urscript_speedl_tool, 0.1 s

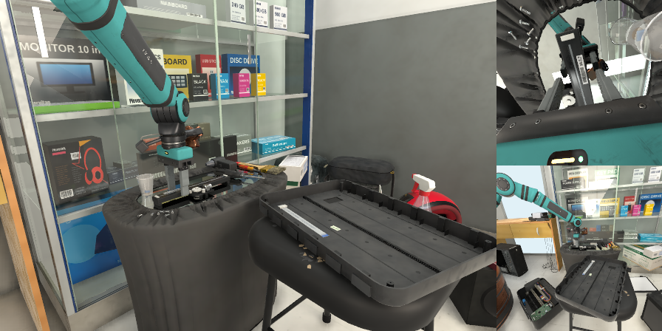R -205 283 790, 0 100 0, -71 1 70, 58. Camera 785, -1 27 96, 100 3 0

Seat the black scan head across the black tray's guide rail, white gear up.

speedl(in_tool([-0.004, 0.005, 0.008, -0.05, -0.02, 0.00]), a=5)
rq_move(121)
